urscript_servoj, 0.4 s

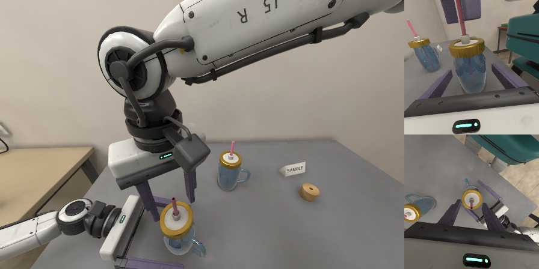R joints 142 5 -113 103 -39 70 55, 324 27 187, 0 -1 -100, -37 93 -1, 65. L joints 57 60 -86 116 148 -40 85, 319 19 53, -17 -95 -26, -99 17 0, 122. Torso joints 322. Base. Camera 159 -11 462, 83 -11 -54, -13 -99 0
servoj([2.4822, 0.0786, -1.9750, 1.7913, -0.6798, 1.2174, 0.9578]) # right
rq_move(125) # right
servoj([0.9919, 1.0488, -1.4931, 2.0174, 2.5850, -0.7042, 1.4873]) # left
rq_move(12) # left
set_torso([0.322])
set_base([0.000, 0.000, 0.0000])

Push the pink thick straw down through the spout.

servoj([2.5359, 0.1284, -1.9105, 1.6982, -0.6239, 1.3807, 0.9105]) # right
rq_move(88) # right
servoj([0.9805, 1.1197, -1.4538, 1.9978, 2.6244, -0.7952, 1.4522]) # left
rq_move(6) # left
